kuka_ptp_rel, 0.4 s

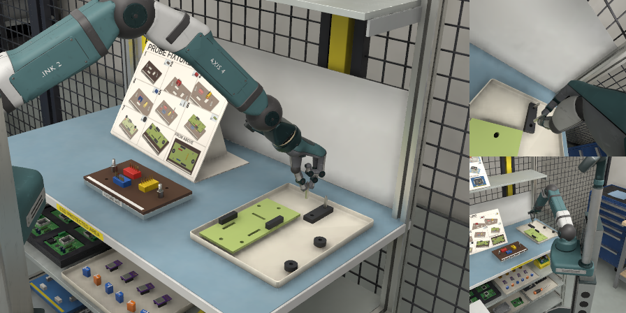R joints 65 53 83 3 0, 364 -624 944, 3 -6 -100, 42 -91 7, 0, tips 15 38 124, 16 56 125, 6 44 67. Torso joints 718. Base. Camera -906 -447 1608, 91 -1 -42, 0 -100 1

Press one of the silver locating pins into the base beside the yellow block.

PTP_REL {A1 -5.34, A2 -7.94, A3 15.32, A4 -7.06, A5 -0.04}
SET_middle({middle_x 0.1, middle_y 0.1, middle_z -2.3})
